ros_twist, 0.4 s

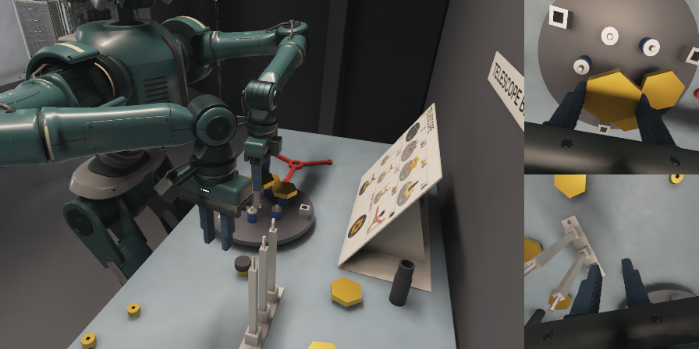R 397 -321 981, 1 -2 -100, -99 17 -1, 26. L 369 -26 928, 0 2 -100, -3 100 2, 57. Base. Camera 622 -753 1382, -28 82 -50, 94 33 1

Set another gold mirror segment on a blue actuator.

right_twist: {linear: {x: 0.000, y: 0.000, z: 0.000}, angular: {x: 0.00, y: 0.00, z: 0.00}}
right_gripper: {position: 0.026}
left_twist: {linear: {x: -0.011, y: -0.099, z: -0.048}, angular: {x: 0.00, y: -0.01, z: -0.07}}
left_gripper: {position: 0.047}
cmd_vel: {linear: {x: 0.000, y: 0.000}, angular: {z: 0.000}}
